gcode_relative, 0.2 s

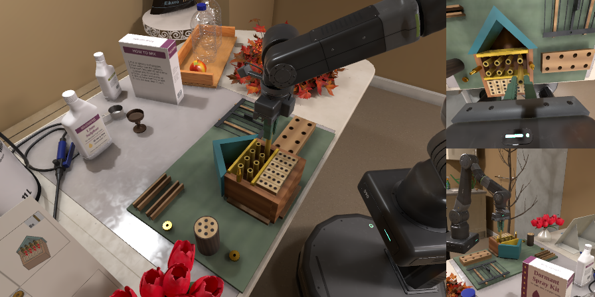R 466 -146 191, 0 0 -100, -62 -78 0, 14. Camera 610 354 671, -3 -69 -73, -100 7 -2

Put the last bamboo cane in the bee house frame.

G91 G1 X-0.1 Y-0.3 Z-3.7 A0.0 B0.0 C0.0 S7.7
